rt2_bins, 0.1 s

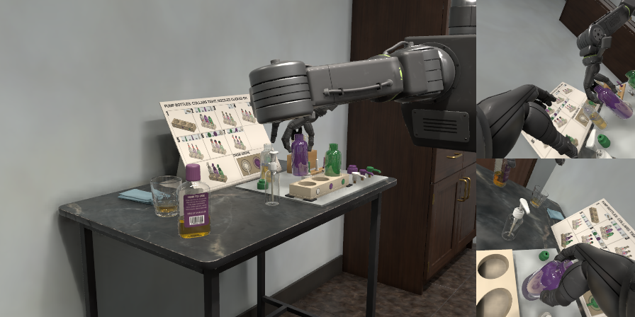R 512 -52 128, -3 -2 -100, 76 64 -3, 44, tips 13 10 104, 20 68 105, 5 67 105, -8 35 48, -18 34 44. L 476 136 220, 47 -43 -77, -57 51 -64, 80, tips 13 7 104, 18 -86 105, 3 -85 106, -11 -86 103, -24 -86 87. Base. Camera -310 1153 397, 65 -73 -20, -75 -66 -1

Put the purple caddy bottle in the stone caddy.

0 115 128 126 123 134 128 162 128 132 127 128 127 128 128 126 128 128 128 128 128 128 128 128 128 128 128 128 128 2 128 128 128 128 128 128 128 128 128 128 128 128 128 128 128 128 128 128
